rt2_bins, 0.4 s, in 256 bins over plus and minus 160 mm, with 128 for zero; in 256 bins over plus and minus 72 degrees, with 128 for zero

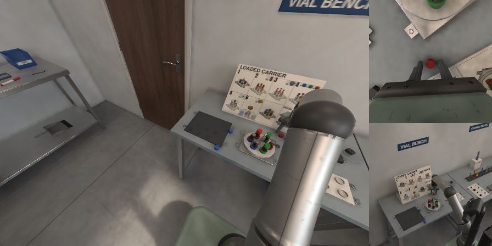R 645 -63 19, 0 0 -100, 51 86 0, 40. Base. Camera 2 191 557, 60 35 -72, 50 -86 0

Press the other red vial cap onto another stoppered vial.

0 128 127 128 128 128 128 220 128 128 128
